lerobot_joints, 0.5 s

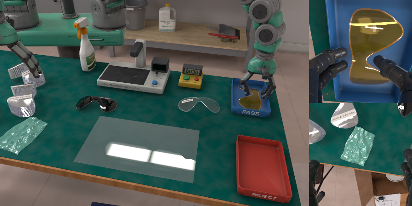R joints -6 14 -10 13 14 28 -72, 671 0 209, 0 0 -100, 1 100 0, 126, tips 0 -75 146, 12 74 147, -12 74 147. L joints 49 24 0 8 -1 26 27, 544 798 36, 1 3 -100, -24 -97 -3, 40, tips 0 29 146, 12 -28 147, -12 -28 147. Camera 1374 393 621, -80 3 -60, 3 100 1
{"right_j1.pos": -5.7, "right_j2.pos": 14.3, "right_j3.pos": -9.7, "right_j4.pos": 13.3, "right_j5.pos": 14.2, "right_j6.pos": 27.6, "right_j7.pos": -71.9, "right_grip.pos": 100, "right_thumb_x.pos": 0.0, "right_thumb_y.pos": -74.9, "right_thumb_z.pos": 145.6, "right_index_x.pos": 11.5, "right_index_y.pos": 73.6, "right_index_z.pos": 146.7, "right_middle_x.pos": -11.5, "right_middle_y.pos": 73.6, "right_middle_z.pos": 146.7, "left_j1.pos": 49.1, "left_j2.pos": 23.6, "left_j3.pos": 0.3, "left_j4.pos": 7.6, "left_j5.pos": -0.9, "left_j6.pos": 25.8, "left_j7.pos": 26.6, "left_grip.pos": 32, "left_thumb_x.pos": 0.0, "left_thumb_y.pos": 29.1, "left_thumb_z.pos": 145.5, "left_index_x.pos": 11.5, "left_index_y.pos": -28.3, "left_index_z.pos": 146.7, "left_middle_x.pos": -11.5, "left_middle_y.pos": -27.9, "left_middle_z.pos": 146.6}

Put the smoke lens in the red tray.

{"right_j1.pos": -5.7, "right_j2.pos": 14.3, "right_j3.pos": -9.7, "right_j4.pos": 13.3, "right_j5.pos": 14.2, "right_j6.pos": 27.6, "right_j7.pos": -71.9, "right_grip.pos": 100, "right_thumb_x.pos": 0.0, "right_thumb_y.pos": -74.9, "right_thumb_z.pos": 145.6, "right_index_x.pos": 11.5, "right_index_y.pos": 73.6, "right_index_z.pos": 146.8, "right_middle_x.pos": -11.5, "right_middle_y.pos": 73.6, "right_middle_z.pos": 146.8, "left_j1.pos": 48.8, "left_j2.pos": 23.0, "left_j3.pos": 0.4, "left_j4.pos": 7.3, "left_j5.pos": -1.0, "left_j6.pos": 26.8, "left_j7.pos": 26.6, "left_grip.pos": 37, "left_thumb_x.pos": 0.0, "left_thumb_y.pos": 32.5, "left_thumb_z.pos": 145.5, "left_index_x.pos": 11.5, "left_index_y.pos": -31.4, "left_index_z.pos": 146.7, "left_middle_x.pos": -11.5, "left_middle_y.pos": -31.1, "left_middle_z.pos": 146.7}
